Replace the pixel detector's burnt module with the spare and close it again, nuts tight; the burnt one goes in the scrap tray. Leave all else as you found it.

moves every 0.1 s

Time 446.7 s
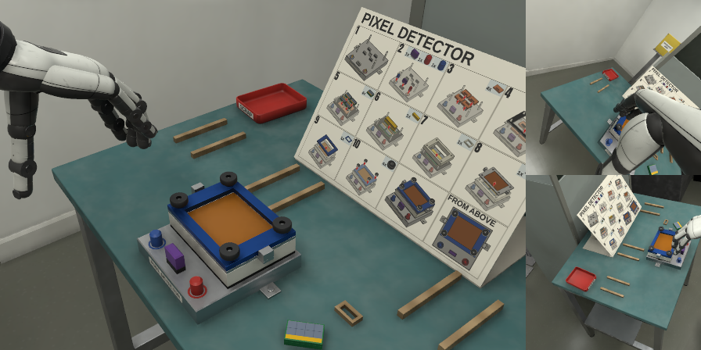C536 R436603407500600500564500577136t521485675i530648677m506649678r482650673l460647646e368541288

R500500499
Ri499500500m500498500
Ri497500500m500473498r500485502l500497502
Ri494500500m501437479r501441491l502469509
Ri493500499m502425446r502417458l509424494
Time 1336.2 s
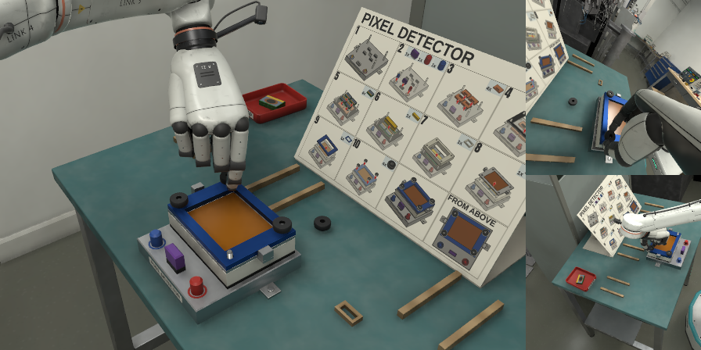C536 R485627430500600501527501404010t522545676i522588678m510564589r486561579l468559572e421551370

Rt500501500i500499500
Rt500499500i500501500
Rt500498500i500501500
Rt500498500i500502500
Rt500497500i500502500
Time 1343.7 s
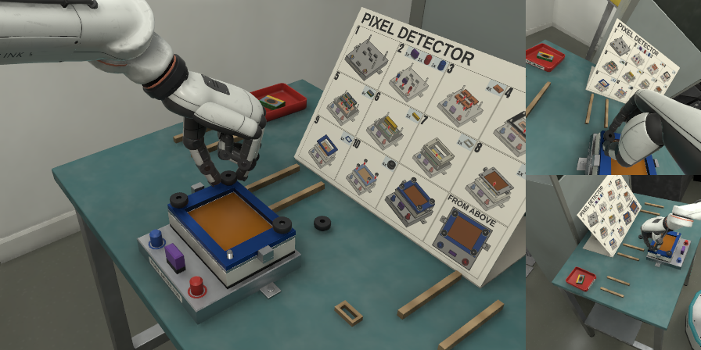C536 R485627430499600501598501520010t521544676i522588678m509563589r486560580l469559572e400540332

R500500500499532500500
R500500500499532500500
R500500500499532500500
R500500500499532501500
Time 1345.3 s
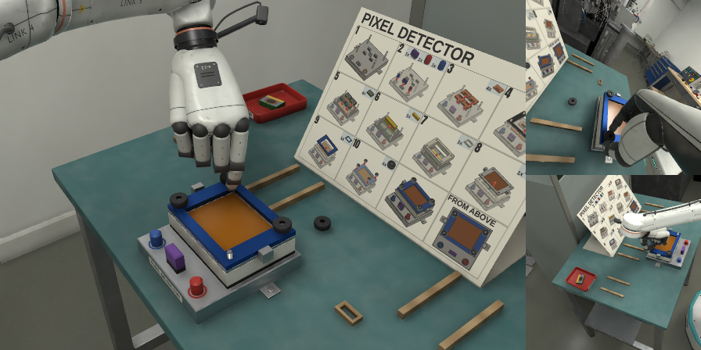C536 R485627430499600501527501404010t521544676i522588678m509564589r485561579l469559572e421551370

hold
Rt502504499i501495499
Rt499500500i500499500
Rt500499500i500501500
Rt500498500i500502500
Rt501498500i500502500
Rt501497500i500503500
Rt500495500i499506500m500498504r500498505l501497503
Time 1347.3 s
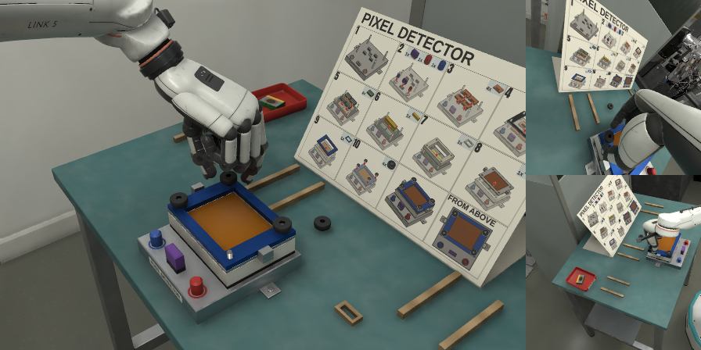C536 R485626430498600499599501486021t521537676i521597678m509561605r486557594l470556585e406541343

R500498498502457499500
R500498498502462499500
R500498499502466500500
R500498499502471500500
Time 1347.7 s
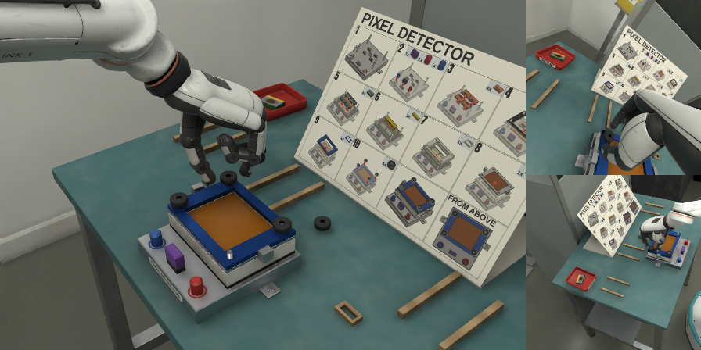C536 R484626430499600498593502537021t521537676i521597678m509561605r486557594l470556585e399540330

R501498499502476499500
R501499499502478499500
R501499499502477500500
R501499498501478501500
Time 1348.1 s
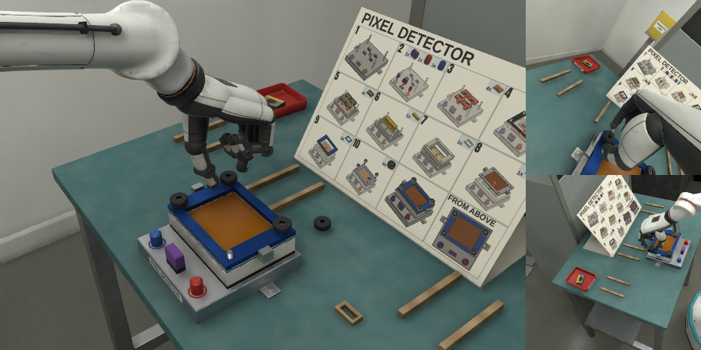C536 R484626430500600499571501571021t521537676i521597678m509561605r486557594l470556585e397540328

R501499498501478500500
R500500499501478500500
R501499499501478501500
R501499499501478501500
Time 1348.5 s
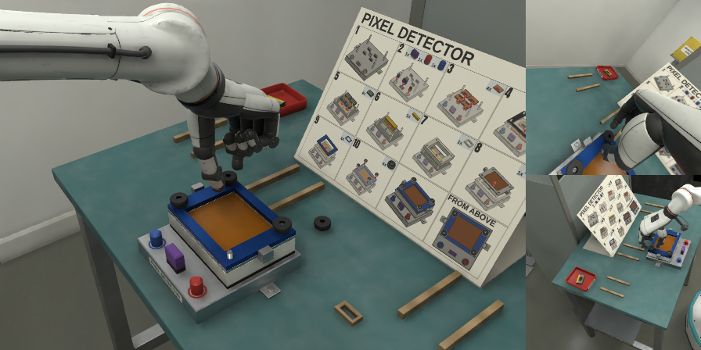C536 R484626430500600499547501588021t521537676i521597678m509561605r486557594l470556585e398540331

R501500500501476501500
R500499500501474501500
R500499500501473501500
R500500499500471501500
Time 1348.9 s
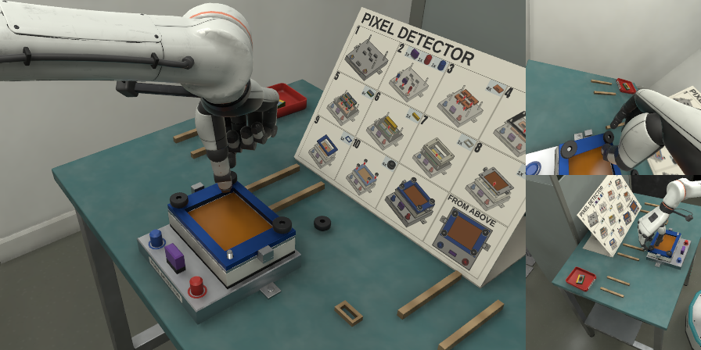C536 R484626430501600500504500600021t521537676i521597678m509561605r486557594l470556585e405540336

R501501499500466501500
R501500500500463501500
R501502499500468502500
R500504499499477502500
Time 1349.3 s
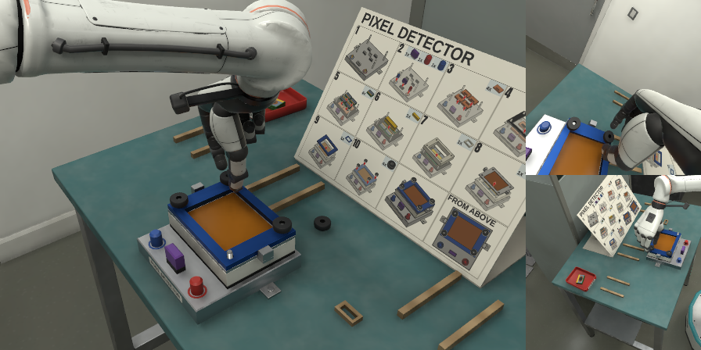C536 R484626430502600501455500590021t521537676i521597678m509561605r486557594l470556585e418542344

R500503499499488502500
hold
R500500499500499501500
Ri500498500
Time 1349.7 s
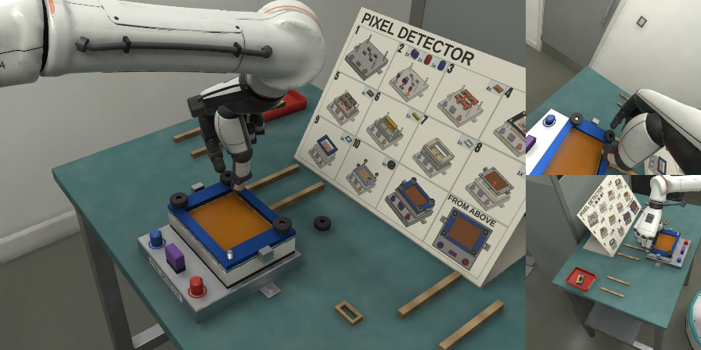C536 R484627430500600500449500586021t521537676i521597678m509561605r486557594l470556585e422544347

Rt501504501i500494500
hold
Rt500505500i500494500
Rt500506500i500494500
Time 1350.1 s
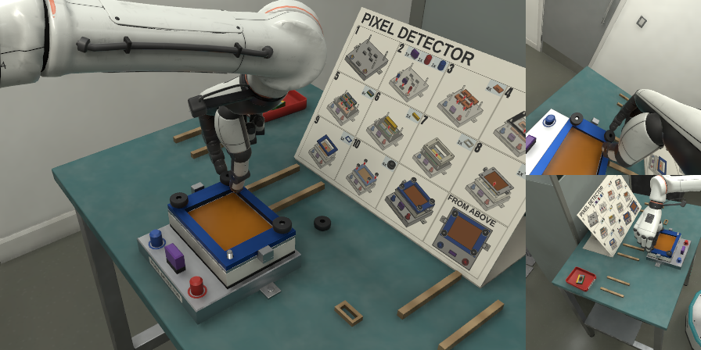C536 R484627430500600500449500586013t521542677i522591679m509561605r486557594l470556585e422544347

Rt500505500i500494500
R499499499t500505500i500499500
Rt501503498i501494498r500500499
Rt501507497i502490497m500500497r500501496l500500497
Rt501510497i502487496m500499495r500500496l501500496
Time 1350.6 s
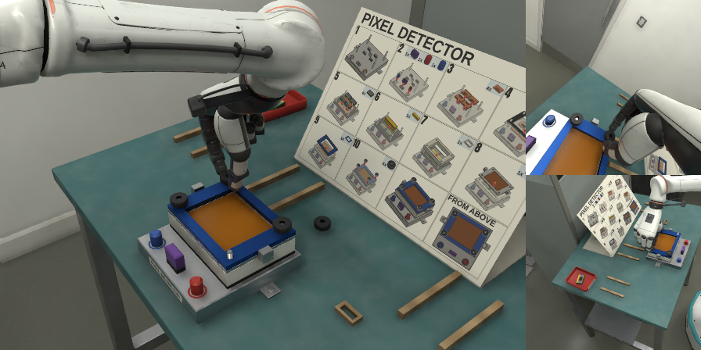C536 R484627430500600500449500586010t521544677i522589679m509562605r486557593l470556584e422544347

Rm500500495r500500496
R500499499500506500500t501509498i501491497m500500495r500500496l501501496
R500499499500513500500t501505499i500494499m500500496r500500496
R499499499500521500500t501507498i500493498m500500496r500501496l500501497
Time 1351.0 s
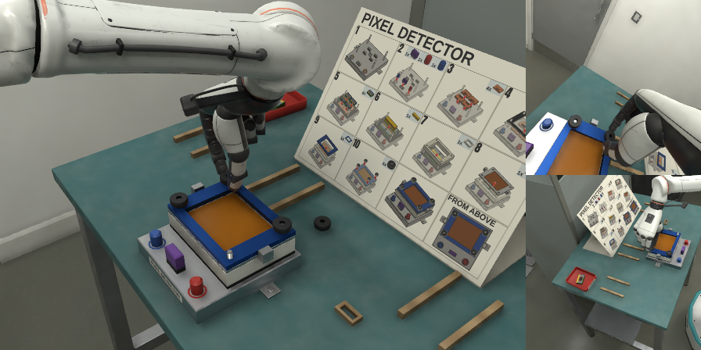C536 R484627430500600500455500589010t521544676i522588678m509562599r486557588l470556579e420543345

R499499499500527500500i501491498m500500496r500501496l500501497
R499500499500531499500t501509498m500500496r500501496l500501497
R500500499500532499500t501510498i501490497m500500496r500501496l500501497
R500499499501532499500m500501496l500501497
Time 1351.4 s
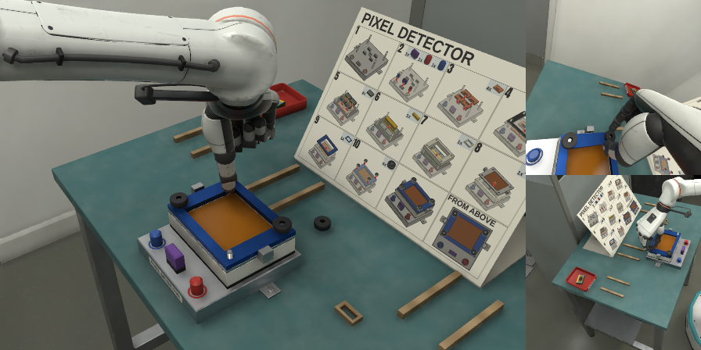C536 R484627430499600499494501600010t521544676i522588678m509562594r486558583l470558575e409540338

R500499499501531499500t502510498r499502498l500501498
R499499499500528498500m500502498l500501499
R499500499500525498500
R499500499500524499500m500501499r500502499
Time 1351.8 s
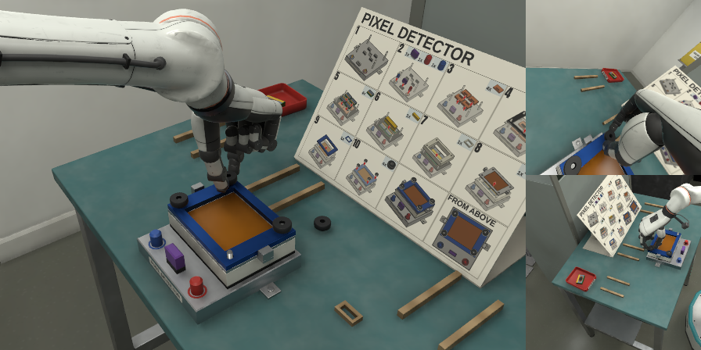C536 R484627430499600500543500590010t521544677i522588678m509564590r486560580l469559573e400540332

R499499499500523499500
R499499499499522499500
R499500500499521499500
R500499500499522499500
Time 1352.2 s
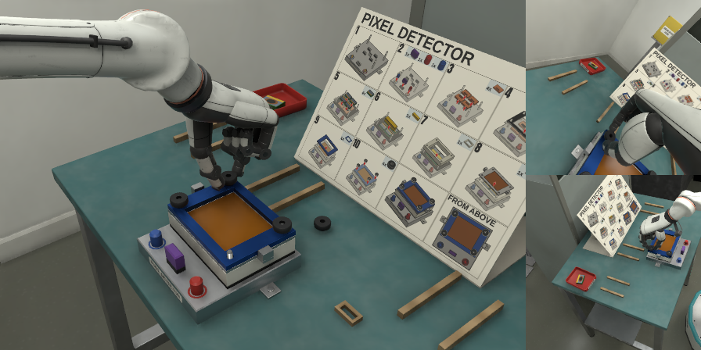C536 R484627430499600500571501571010t521545677i522589678m509564589r486561580l469559572e397540329

R500499500500522499500
R499500500500523499500
R499500499499527500500
R500500499499530500500
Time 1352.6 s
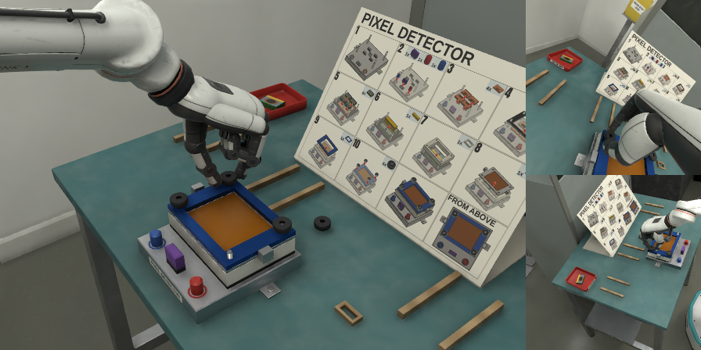C536 R484627430499600501591501540010t522545677i522589678m509564589r486561580l469559572e398540329

R500500500499531499500
R500499500498531500500
R500499500498532500500
R500500500499532500500
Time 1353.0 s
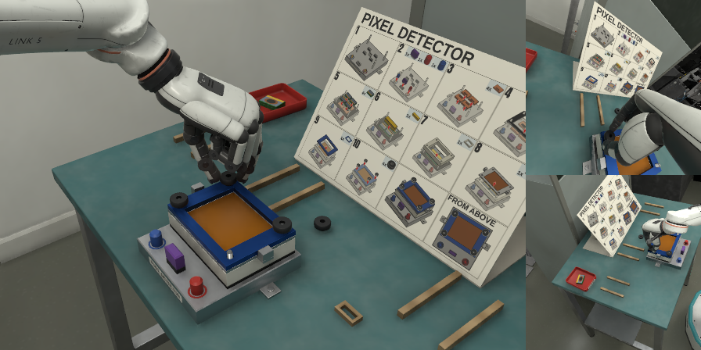C536 R485627430499600501600501494010t522545677i522589678m509564589r486561580l469559572e403540337

R500500500499532500500
R500500499498532501500
R500500499498532501500
R500500500499532501500
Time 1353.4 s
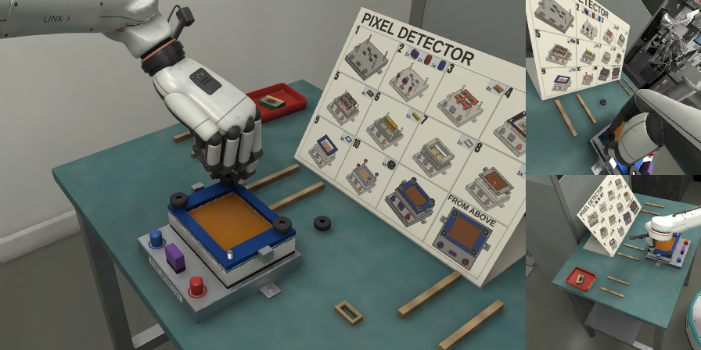C536 R485627430500600501585501448010t522545677i522589678m509564589r486561580l469559572e409542351

R500500500499532501500
R500501499499532501500t500509497i502488497
R501501499499532501500
R501500499499530501500
